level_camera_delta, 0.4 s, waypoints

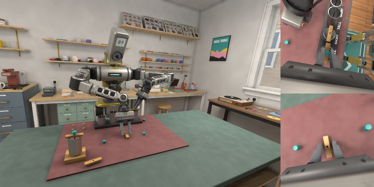R -60 397 690, 19 87 -46, -93 0 -37, 32. L -17 301 895, -46 87 -20, -39 1 92, 16. Base. Camera 1269, 1 22 98, 100 -6 0

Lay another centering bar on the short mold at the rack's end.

R500500499500500500478 L500501500500500500484
